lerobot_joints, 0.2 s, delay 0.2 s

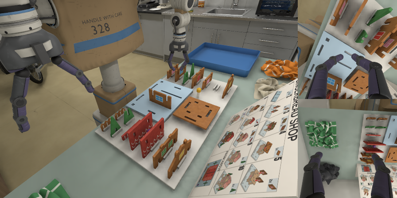R joints -20 142 25 116 -59 38 59, 333 -372 325, 0 0 -100, 0 100 0, 126, tips 0 -74 146, 0 74 147. L joints 104 33 -118 133 -66 -5 40, 277 228 132, 0 -2 -100, 82 57 -1, 20, tips 0 19 146, 0 -18 147. Torso joints 554. Base. Camera 654 -454 528, -52 60 -61, 78 62 -7
{"right_j1.pos": -20.2, "right_j2.pos": 142.0, "right_j3.pos": 24.6, "right_j4.pos": 116.5, "right_j5.pos": -58.9, "right_j6.pos": 38.5, "right_j7.pos": 58.9, "right_grip.pos": 100, "right_thumb_x.pos": 0.0, "right_thumb_y.pos": -74.4, "right_thumb_z.pos": 146.1, "right_index_x.pos": 0.0, "right_index_y.pos": 73.6, "right_index_z.pos": 146.7, "left_j1.pos": 104.5, "left_j2.pos": 33.0, "left_j3.pos": -117.6, "left_j4.pos": 132.5, "left_j5.pos": -66.5, "left_j6.pos": -4.5, "left_j7.pos": 40.2, "left_grip.pos": 16, "left_thumb_x.pos": 0.0, "left_thumb_y.pos": 18.9, "left_thumb_z.pos": 145.8, "left_index_x.pos": 0.0, "left_index_y.pos": -18.1, "left_index_z.pos": 146.7, "t1.pos": 553.9, "forward.pos": 0.0, "left.pos": 0.0, "turn_left.pos": 0.0}

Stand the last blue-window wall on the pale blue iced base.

{"right_j1.pos": -20.5, "right_j2.pos": 141.9, "right_j3.pos": 24.6, "right_j4.pos": 116.7, "right_j5.pos": -58.6, "right_j6.pos": 38.0, "right_j7.pos": 59.2, "right_grip.pos": 100, "right_thumb_x.pos": 0.0, "right_thumb_y.pos": -74.4, "right_thumb_z.pos": 146.1, "right_index_x.pos": 0.0, "right_index_y.pos": 73.6, "right_index_z.pos": 146.8, "left_j1.pos": 105.0, "left_j2.pos": 42.8, "left_j3.pos": -122.5, "left_j4.pos": 136.6, "left_j5.pos": -66.4, "left_j6.pos": -8.4, "left_j7.pos": 17.0, "left_grip.pos": 16, "left_thumb_x.pos": 0.0, "left_thumb_y.pos": 18.7, "left_thumb_z.pos": 145.7, "left_index_x.pos": 0.0, "left_index_y.pos": -18.7, "left_index_z.pos": 147.0, "t1.pos": 556.6, "forward.pos": 0.0, "left.pos": 0.0, "turn_left.pos": 0.0}
